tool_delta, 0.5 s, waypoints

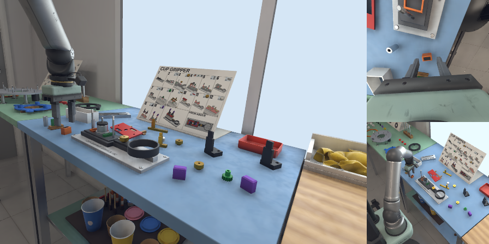R -395 197 661, 0 100 0, -32 0 -95, 46. Base. Camera 246, 2 25 97, 100 -8 0

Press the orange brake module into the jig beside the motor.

R501499522499500496500
